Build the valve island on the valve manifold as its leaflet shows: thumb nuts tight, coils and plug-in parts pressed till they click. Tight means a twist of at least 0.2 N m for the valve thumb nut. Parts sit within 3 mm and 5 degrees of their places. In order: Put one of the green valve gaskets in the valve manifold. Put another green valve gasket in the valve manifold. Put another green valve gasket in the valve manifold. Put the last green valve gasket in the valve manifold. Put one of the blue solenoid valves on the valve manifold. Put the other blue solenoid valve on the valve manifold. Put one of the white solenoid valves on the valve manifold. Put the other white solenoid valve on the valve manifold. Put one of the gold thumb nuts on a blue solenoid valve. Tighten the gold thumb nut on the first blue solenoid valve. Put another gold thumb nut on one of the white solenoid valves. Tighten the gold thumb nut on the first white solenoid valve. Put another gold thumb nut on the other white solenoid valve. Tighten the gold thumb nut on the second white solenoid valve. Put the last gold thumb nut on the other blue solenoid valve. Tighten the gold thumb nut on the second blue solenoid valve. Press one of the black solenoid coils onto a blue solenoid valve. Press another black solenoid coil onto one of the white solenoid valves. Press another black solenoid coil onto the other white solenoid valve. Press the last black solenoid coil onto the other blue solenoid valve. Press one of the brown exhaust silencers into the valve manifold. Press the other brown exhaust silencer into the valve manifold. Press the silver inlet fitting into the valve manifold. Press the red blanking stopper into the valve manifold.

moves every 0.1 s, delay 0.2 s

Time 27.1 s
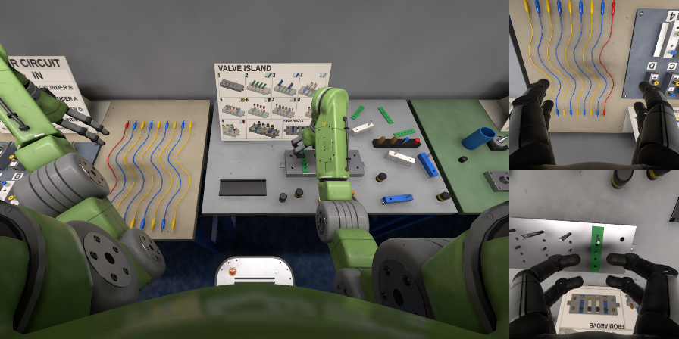C562 R550667355501600502401501486034t518475630i518524630m482525631r482476631e549623279 L370623341500600500400500501126t518574647i518426647m482426647r482574647e417586285 E500562

R519486510500450500500
R520489510500448500500
R519493509500449500500
R519495509501451500500
R516497508501457500500
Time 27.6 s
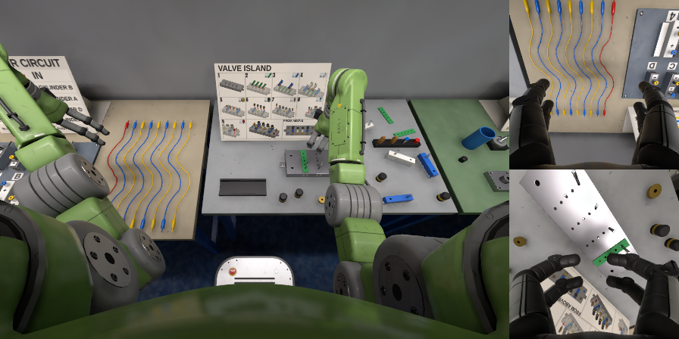C562 R559658360499600501448500414034t518475630i518525630m482525631r482476631e552612284 L370623341500600500400500501126t518574647i518426647m482426647r482574647e417586284 E500562

R513498506501466500500
R509498504501477500500
R506499501501486500500
hold
R501499499500498499500
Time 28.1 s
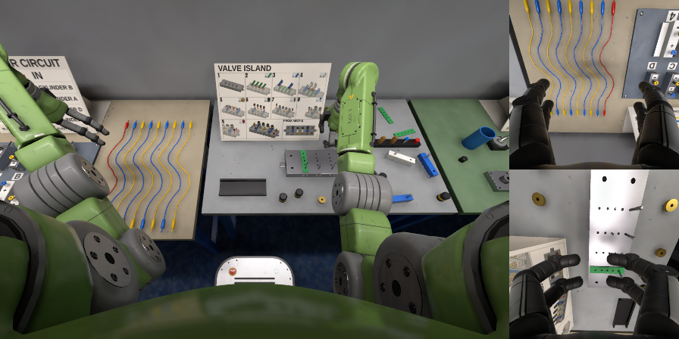C562 R566657364498600501510501401034t518475630i518525630m482525631r482476631e555607288 L370623341500600500400500501126t518574647i518426647m482426647r482574647e417586284 E500562

hold
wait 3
R500500499
hold
hold
hold
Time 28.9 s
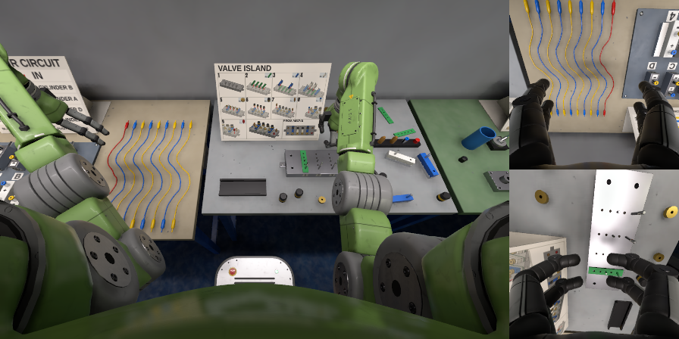C562 R566658364499600501514501401034t518475630i518525630m482525631r482476631e555606288 L370623341500600500400500501126t518574647i518426647m482426647r482574647e417586284 E500562

B500497500
R501500499 B502489500
B504478500
B505467500
B506457500
B508449500
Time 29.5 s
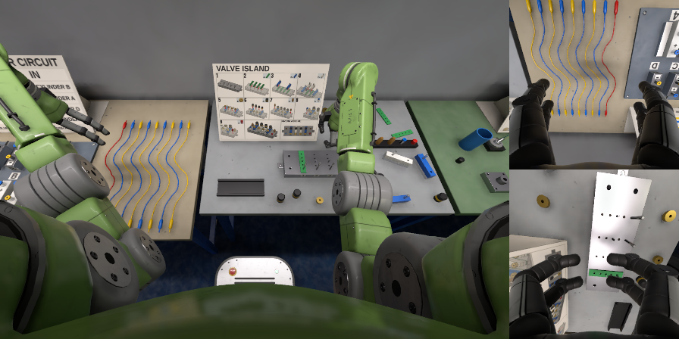C562 R568657364500600501514501401034t518475630i518525630m482525631r482476631e558606289 L372624341500600500400500501126t518574647i518426647m482426647r482574647e420586285 E500562

B509443500
B509439500
B509438500
B509440500
B509443500
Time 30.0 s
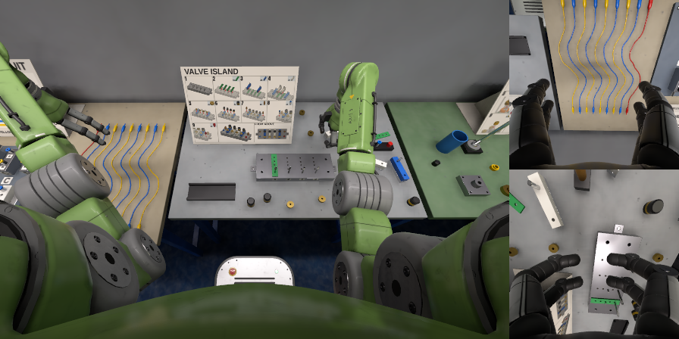C562 R567658364499600501514501401034t518475630i518525630m482525631r482476631e555606288 L371623341500600500400500501126t518574647i518426647m482426647r482574647e417586284 E500562

B508448500
B507456500
B505465500
B504475500
B502487500
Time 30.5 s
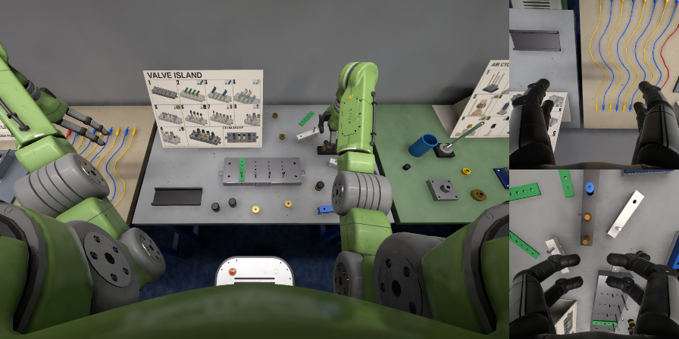C562 R566658364499600501514501401034t518475630i518525630m482525631r482476631e554606288 L370622341499600500400499501126t518574647i518426647m482426647r482574647e416586284 E500562

B503497500
B511501500
B523501500
B533500500
B540500500
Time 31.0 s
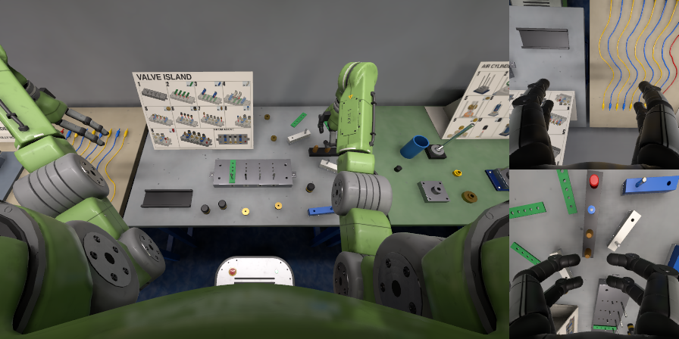C562 R566657365499600501514501401034t518475630i518525630m482525631r482476631e555607290 L370622341500600500400500501126t518574647i518426647m482426647r482574647e417586286 E500562

B544500499
B543500499
B538500500
B531500500
B521500500
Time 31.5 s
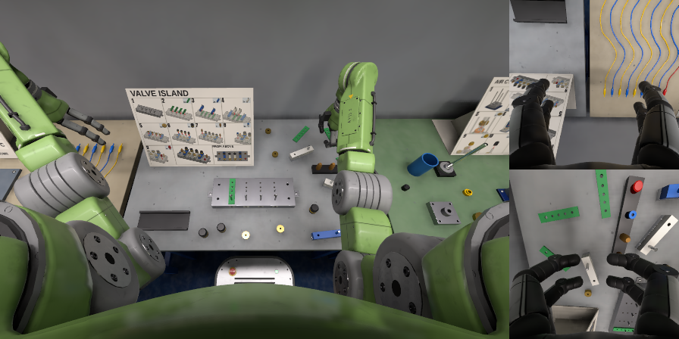C563 R566658364499600500514500401034t518475630i518525630m482525631r482476631e555606287 L370623341500600499400500501126t518574647i518426647m482426647r482574647e416586283 E500562

B509500500
hold
hold
R503499499501494500500 B500500500
R506501504500485500500
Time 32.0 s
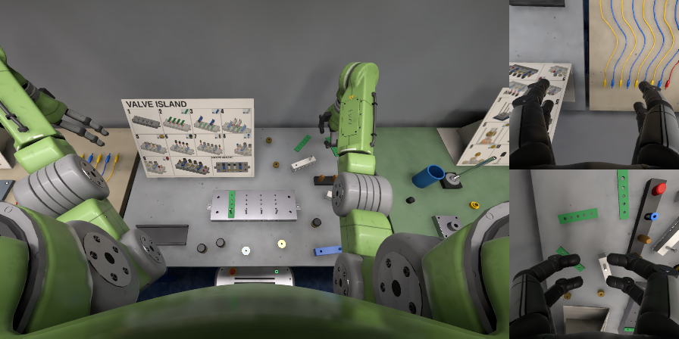C563 R566658363499600501514501401034t518475630i518525630m482525631r482476631e555606286 L370623340500600500400500501126t518574647i518426647m482426647r482574647e417586283 E500562

R510502507500473500500
R514502508500462500500
R517503507500453500500
R519504505501449500500
R518508505501447500500
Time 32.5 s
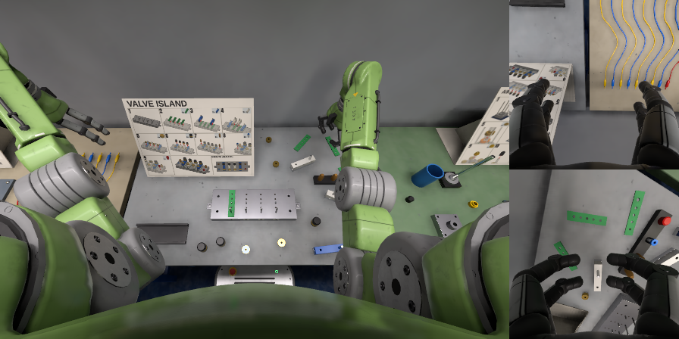C563 R570658366499600500550501414034t518475630i518525630m482525631r482476631e557604290 L370623341500600500400500501126t518574647i518426647m482426647r482574647e417586284 E500562

R518512506501448500500
R517518507501452500500
R515523507500458500500
R511527505500469500500
R507528502501479500500
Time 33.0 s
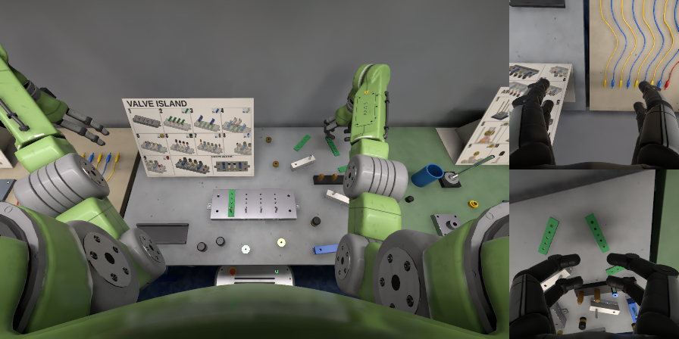C562 R580664370499600499600501492034t518475630i518525630m482525631r482476631e561600295 L370623341500600500400500501126t518574647i518426647m482426647r482574647e417586285 E500562

R504522500501489500500
R502512499e500511500 Le500499501
R501506498501499500500
R500504498
R500501499
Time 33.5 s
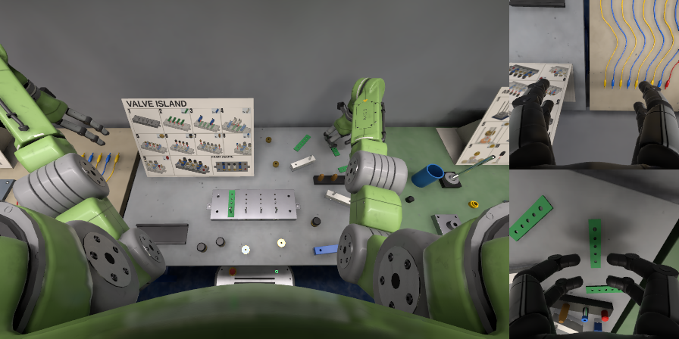C562 R583676372499600498596502527034t518475630i518525630m482525631r482476631e563603298 L370622341500600500400500501126t518574647i518426647m482426647r482574647e417585284 E500562

hold
hold
hold
hold
R501505500e500496503
R502512501500500499500
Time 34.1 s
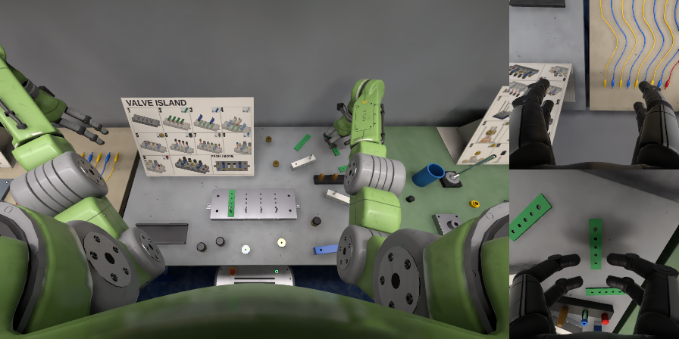C562 R583677372499600499596502528034t518475630i518525630m482525631r482476631e563604297 L370622341500600500400500501126t518574647i518426647m482426647r482574647e417585284 E500562

R502518501
R502522500
R501520499501500500500
R500515499
R500510499
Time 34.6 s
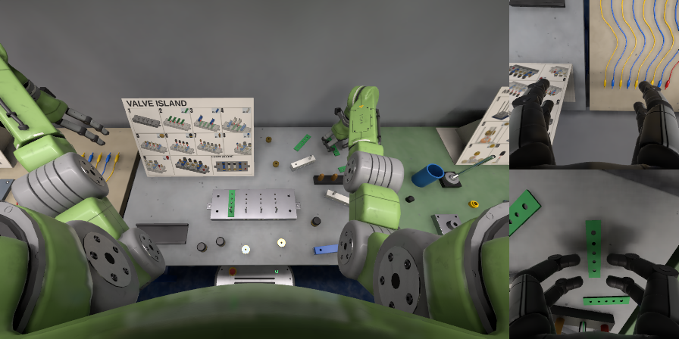C562 R584685373500600498596501528034t518475630i518525630m482525631r482476631e564606300 L370623341500600500400500501126t518574647i518426647m482426647r482574647e417585284 E500562

R500506499
hold
hold
hold
Rt500507500i500495500m500495500r500504500
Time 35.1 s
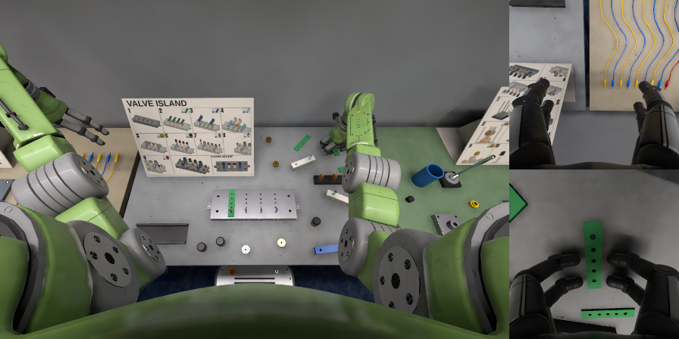C562 R584690373500600499596501528034t518475630i518525630m482525630r482476630e564608300 L370623341500600500400500501126t518574647i518426647m482426647r482574647e417585284 E500562

hold
Rr500504500
Ri500495500m500496500r500504500
R501501498m500496501r500504501
Rt500502501i500496501m500496501r500504501
Rt500503500i500496500m500495500r500504500
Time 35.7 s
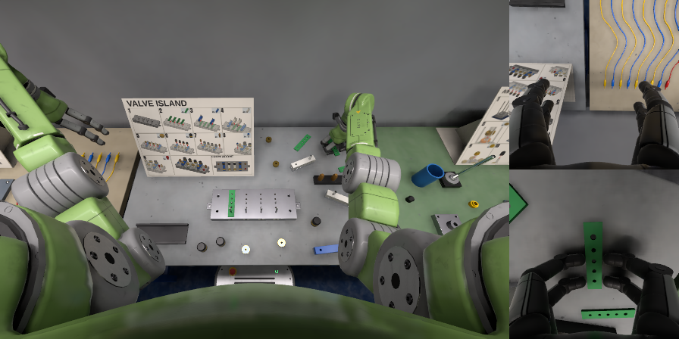C562 R584690373500600499596501528022t518482630i518519630m482520630r482480630e564608300 L370623341500600500400500501126t518574647i518426647m482426647r482574647e417585284 E500562

R500501498t500499500i500499500m500499500r500501500
Rt500500499i500497498m500497498r500503498
Rt500502498i500495497m500495497r500505497
hold
R500500498r500505498
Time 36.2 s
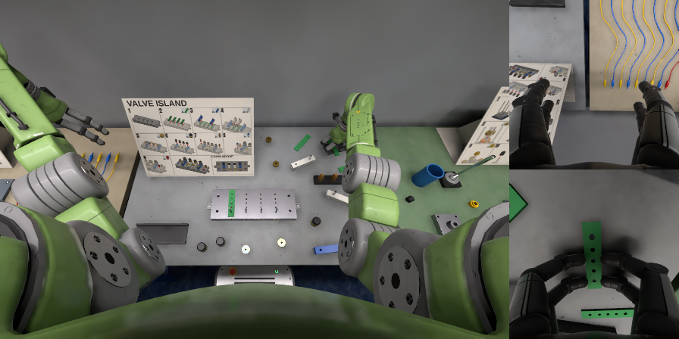C562 R584690373500600499596501528018t518482630i518516630m482516630r482483630e564608300 L370623341500600500400500501126t518574647i518426647m482426647r482574647e417585284 E500562

hold
Ri500496499
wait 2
R501493499500501500500e500500501 L497499494
R499485498499502500500e499501499 L491499488
R494478495499506500500e496501495 L483499479
R488474492500512500500 L476500471
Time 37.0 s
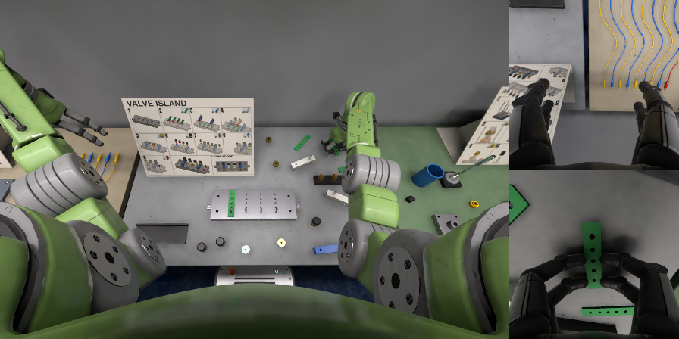C562 R584688373500600499596501527017t518483630i518515630m482516630r482483630e564608299 L369622339500600500400500501126t518574647i518426647m482426647r482574647e417585284 E500562

R480474486500520500500 L474500470
R474476481500528500500m500496499 L477502474
R467480477500536500500i500496498 L484502482
R461483474499542501500 L491503490
R456486471499547501500 L497502496
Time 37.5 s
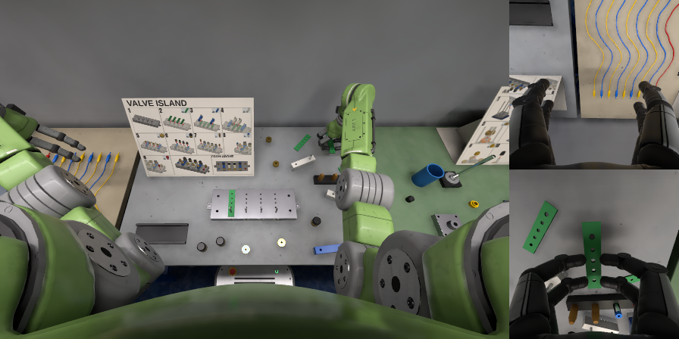C562 R574675366500600500600500491017t518483630i518515630m482516630r482483630e559610291 L357623326500600500400500501126t518574647i518426647m482426647r482574647e412586279 E500562

R454488470499550501500
R454491468499551501500m500496498
R454493467499551501500t500501500
R452494467499551501500
R452495468498551501500
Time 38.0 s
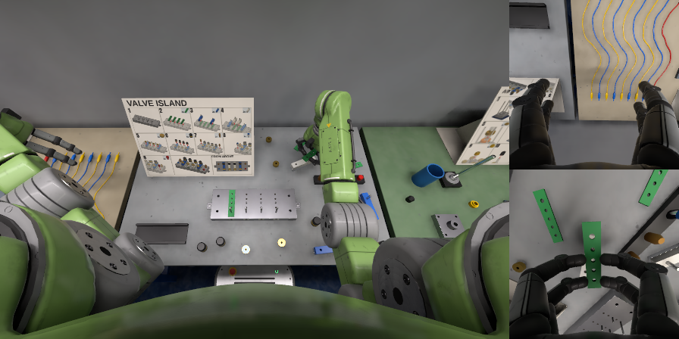C562 R549668350499600502554502416017t518483630i518515630m482516630r482483630e550616275 L355624325500600500400500501126t518574647i518426647m482426647r482574647e411587278 E500562

R452497469498551501500e491507482
R453498469499551500500
R453498468499551500500
R453498468499550501500
R453498469499550501500e493505492
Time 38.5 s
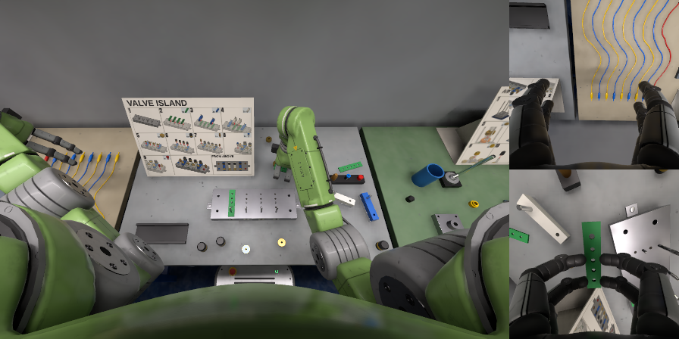C562 R523666334501600502462502408017t518483630i518515630m482516630r482483630e544621262 L355624325500600500400500501126t518574647i518426647m482426647r482574647e411587278 E500562

R454499470499549501500e493500493
R459499473500544501500e493500495
R466500476500537501500e494500497
R473502481499529501500e494501499
R480503486499522501500
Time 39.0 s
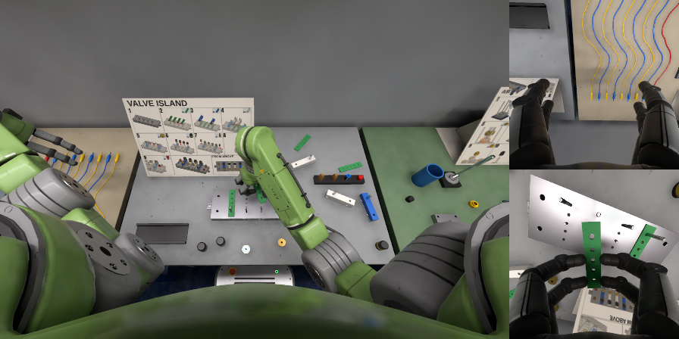C562 R499665318502600502404502471017t518483630i518515630m482516630r482483630e541624257 L356624325500600500400500501126t518574647i518426647m482426647r482574647e412588278 E500562

R489504492500513501500
R496504496500505501500
R500503498
R500502498500500501500
hold
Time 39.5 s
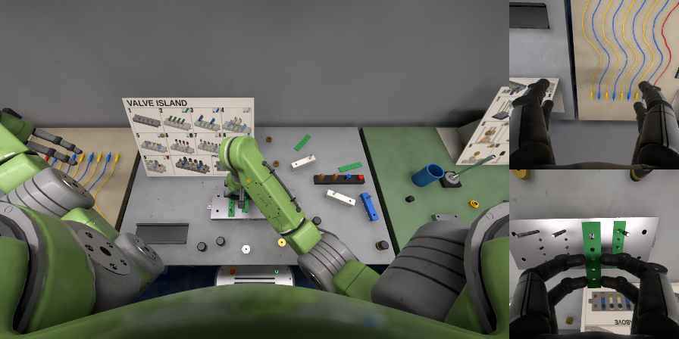C562 R491667313502600501400502499017t518483630i518515630m482516630r482483630e539626257 L356624325500600500400500501126t518574647i518426647m482426647r482574647e412587278 E500562

R501501499
hold
R501499499500501500500
R501499499
R501500499500500500500
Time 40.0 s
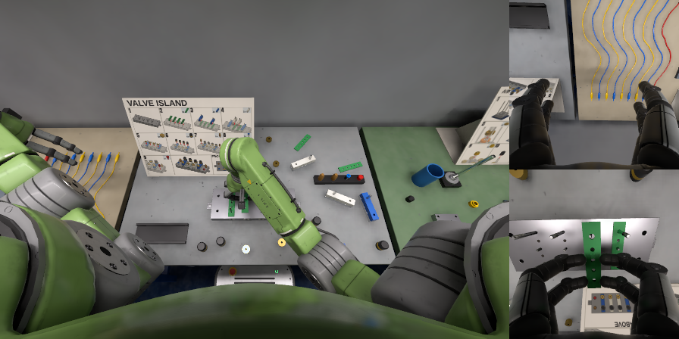C562 R491668313501600501400501499017t518483630i518515630m482516630r482483630e539626257 L356624325500600500400500501126t518574647i518426647m482426647r482574647e412587278 E500562

hold
hold
R502499500
R504500501500501500500
R505501501
R504502500
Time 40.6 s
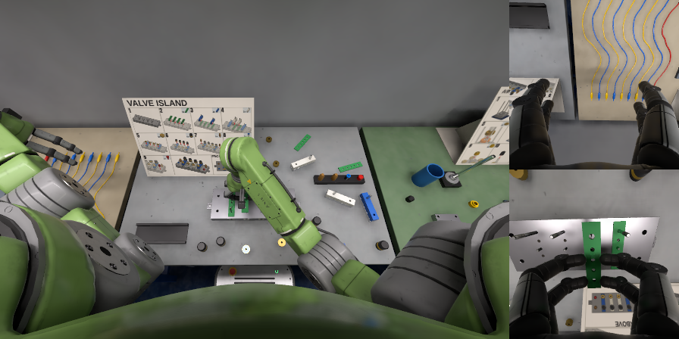C562 R491668314501600501400501500017t518483630i518515630m482516630r482483630e539626257 L356624325500600500400500501126t518574647i518426647m482426647r482574647e412587278 E500562

R502503499
R501504499
R500504499
R500504499
R501504499
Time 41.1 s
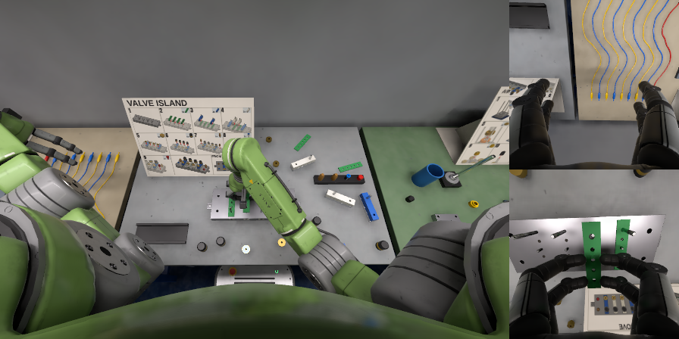C562 R492670314501600500400501500017t518483630i518515630m482516630r482483630e539627257 L356624325500600500400500501126t518574647i518426647m482426647r482574647e412587278 E500562

R501505499
R501505499
R501504499
R501505499
R501505499r500506497
